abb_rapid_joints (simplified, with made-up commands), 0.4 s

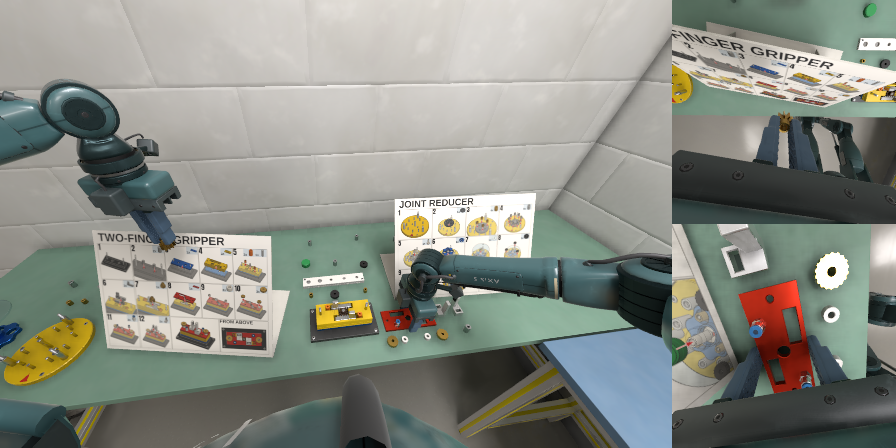R joints 76 34 -109 88 -102 63 -43, 461 -163 13, 0 1 -100, -98 -21 0, 55. L joints 120 72 -105 111 103 -99 39, 393 349 329, 0 0 -100, -1 -100 0, 12. Torso joints 457. Base. Head 5 38. Camera 115 8 597, 78 7 -62, 9 -100 0
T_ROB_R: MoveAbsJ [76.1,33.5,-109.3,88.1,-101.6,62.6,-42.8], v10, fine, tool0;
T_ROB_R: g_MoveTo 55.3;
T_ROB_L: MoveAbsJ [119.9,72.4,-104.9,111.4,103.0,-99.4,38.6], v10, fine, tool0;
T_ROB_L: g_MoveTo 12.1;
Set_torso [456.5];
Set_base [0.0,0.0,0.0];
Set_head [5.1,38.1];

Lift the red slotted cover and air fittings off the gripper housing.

T_ROB_R: MoveAbsJ [76.0,33.6,-109.4,88.3,-101.8,62.5,-42.7], v10, fine, tool0;
T_ROB_R: g_MoveTo 70.5;
T_ROB_L: g_MoveTo 0.2;
Set_base [0.1,0.1,0.0];
